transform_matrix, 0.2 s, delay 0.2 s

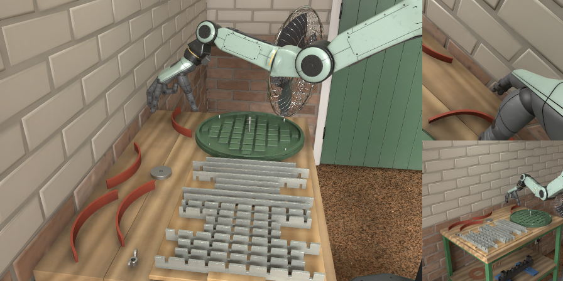R 709 -448 57, 0 0 -100, 99 -17 0, 115, tips 19 -13 148, 31 122 150, 8 125 150, -14 48 79. Base. Camera 776 733 514, -14 -88 -44, -99 16 -1
matrix: 0.168 0.986 -0.005 0.709 0.986 -0.168 -0.004 -0.448 -0.005 -0.004 -1.000 0.057; gripper: 0.115; thumb: 0.019 -0.013 0.148; index: 0.031 0.122 0.150; middle: 0.008 0.125 0.150; ring: -0.014 0.048 0.079
base: 0.000 0.000 0.000

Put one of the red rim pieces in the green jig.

matrix: 0.112 0.994 -0.005 0.710 0.994 -0.112 -0.005 -0.448 -0.005 -0.004 -1.000 0.057; gripper: 0.110; thumb: 0.019 -0.008 0.149; index: 0.031 0.119 0.150; middle: 0.008 0.121 0.150; ring: -0.013 0.048 0.080
